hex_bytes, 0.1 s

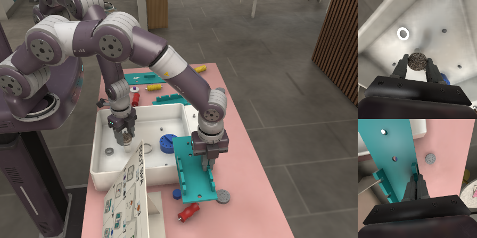R 85 665 556, 0 100 1, 99 0 14, 8. L -199 766 773, 0 100 0, 61 0 79, 46. Base. Camera 1637, 0 66 75, 100 0 0

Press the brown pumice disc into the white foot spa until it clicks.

800800800800800800FF18018018068008008009D7800800800
